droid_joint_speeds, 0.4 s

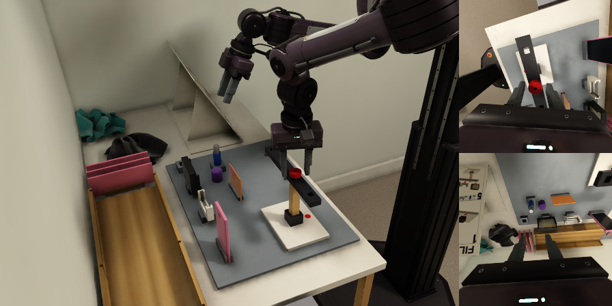R joints -10 -5 6 119 4 -83 -11, 473 -253 270, 42 0 -91, 1 100 0, 40. L joints 80 16 -115 92 -63 -10 55, 408 48 192, -1 2 -100, 94 -34 -2, 43. Torso joints 948. Base. Camera 801 734 777, -26 -79 -56, -93 35 -6

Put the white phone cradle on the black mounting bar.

[0.01, 0.25, -0.29, -0.02, 0.21, 0.10, 0.32, 0.28, 0.09, 0.10, 0.10, 0.16, -0.09, 0.02, 0.13, 0.66, 0.000, 0.000, 0.000, 0.000]
